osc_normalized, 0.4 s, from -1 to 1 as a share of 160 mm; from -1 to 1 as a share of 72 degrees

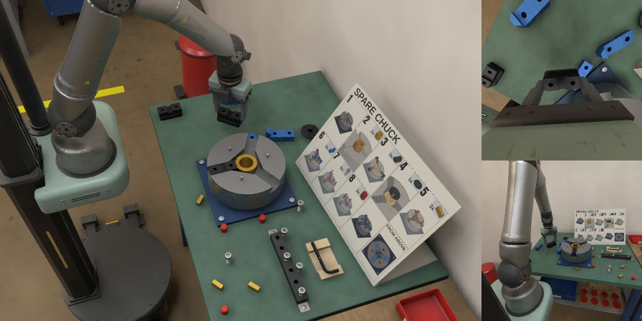R 459 8 103, 1 -1 -100, 74 -67 1, 72. Base. Camera 155 -967 1140, 21 59 -78, 95 -31 1

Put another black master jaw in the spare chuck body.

[0.183, -0.168, 0.135, -0.027, -0.016, -0.488, -0.12, 0.000, 0.000, 0.000]
